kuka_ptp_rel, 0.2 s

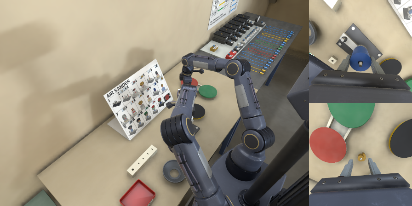R joints 18 44 3 60 -23 72 -50, 579 -405 62, 0 0 -100, -65 76 0, 46. L joints -30 49 26 82 -34 72 -75, 405 -116 113, 0 0 -100, 63 -78 0, 58. Torso joints 480. Base. Camera 89 508 969, 44 -54 -72, -77 -63 -1

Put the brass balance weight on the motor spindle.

L: PTP_REL {A1 2.02, A2 0.85, A3 3.46, A4 -0.02, A5 -2.45, A6 1.11, A7 -15.35}
L: GRIP(47.1)
